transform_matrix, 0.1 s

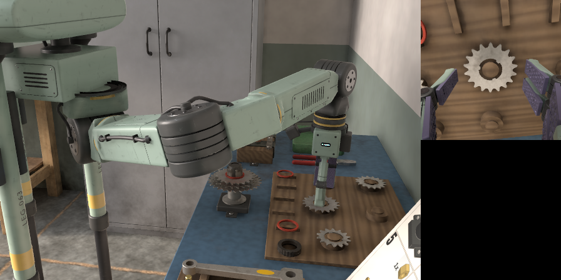R 690 125 46, -1 0 -100, 0 100 0, 87. Base. Camera 733 -738 459, -31 89 -34, 95 32 0
matrix: -1.000 0.001 -0.006 0.690 0.001 1.000 -0.001 0.125 0.006 -0.001 -1.000 0.046; gripper: 0.087
base: 0.000 0.000 0.000

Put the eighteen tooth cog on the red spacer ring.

matrix: -1.000 0.003 0.000 0.690 0.003 1.000 0.001 0.124 0.000 0.001 -1.000 0.037
